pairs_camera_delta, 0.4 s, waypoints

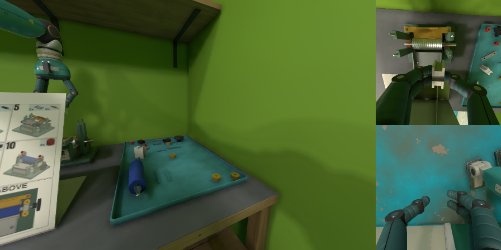R 98 776 -324, 0 98 19, -41 -17 90, 33, tips 0 -26 146, 12 24 147, -12 24 147. L -471 -78 460, 0 98 19, 92 -8 39, 15, tips 0 16 144, 12 -16 146, -12 -15 146. Base. Head 46 11. Camera 1047, 0 -98 -19

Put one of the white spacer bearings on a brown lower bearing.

R: position x=+0 y=+0 z=+0 grip=+1 thumb thumb_x=+0 thumb_y=+0 thumb_z=+0 index index_x=+0 index_y=+0 index_z=+0 middle middle_x=+0 middle_y=+0 middle_z=+0 | L: position x=-135 y=+14 z=-1 rotation rx=-0.2 ry=-1.3 rz=+0.2 grip=-15 thumb thumb_x=+0 thumb_y=-27 thumb_z=-15 index index_x=+0 index_y=+21 index_z=-10 middle middle_x=+0 middle_y=+23 middle_z=-11 | base forward=+0 left=+0 turn_left=+0.0 | head pan=+0.0 tilt=-0.1
